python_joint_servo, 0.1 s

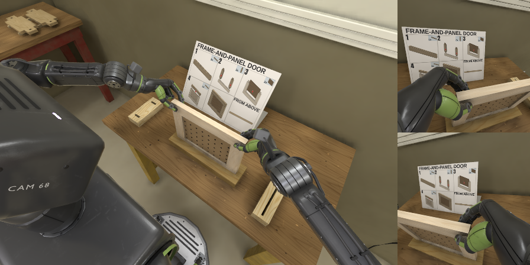R joints 85 69 -85 131 66 -39 88, 428 -106 1033, -2 72 -70, 100 2 -2, 15, tips 16 29 124, 24 59 126, 6 60 125, -10 43 56, -22 42 51. L joints 98 77 -98 131 75 -36 79, 426 154 1036, 0 -70 -72, -100 -2 2, 15, tips 15 -30 124, 24 -60 125, 6 -60 125, -10 -42 56, -22 -42 51. Torso joints 405. Base. Camera 91 -211 1535, 46 37 -81, 61 -79 -2
right.servo_j([1.485, 1.202, -1.484, 2.290, 1.153, -0.686, 1.544])
right.gripper.move(0.015)
right.move_thumb(0.016, 0.029, 0.124)
right.move_index(0.024, 0.059, 0.126)
right.move_middle(0.006, 0.060, 0.125)
right.move_ring(-0.010, 0.043, 0.056)
right.move_little(-0.022, 0.042, 0.051)
left.servo_j([1.716, 1.339, -1.712, 2.282, 1.314, -0.628, 1.379])
left.gripper.move(0.015)
left.move_thumb(0.015, -0.030, 0.124)
left.move_index(0.024, -0.060, 0.125)
left.move_middle(0.006, -0.060, 0.125)
left.move_ring(-0.010, -0.042, 0.056)
left.move_little(-0.022, -0.042, 0.051)
torso.move(0.405)
base.move(0.000, 0.000, 0.000)

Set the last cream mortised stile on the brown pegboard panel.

right.servo_j([1.482, 1.200, -1.487, 2.290, 1.148, -0.687, 1.545])
right.gripper.move(0.000)
right.move_thumb(0.016, 0.043, 0.120)
right.move_index(0.022, 0.049, 0.122)
right.move_middle(0.006, 0.056, 0.124)
right.move_little(-0.021, 0.041, 0.051)
left.servo_j([1.715, 1.339, -1.712, 2.283, 1.312, -0.628, 1.380])
left.gripper.move(0.000)
left.move_thumb(0.017, -0.045, 0.120)
left.move_index(0.022, -0.052, 0.123)
left.move_middle(0.006, -0.054, 0.122)
left.move_ring(-0.010, -0.043, 0.056)
left.move_little(-0.021, -0.041, 0.052)
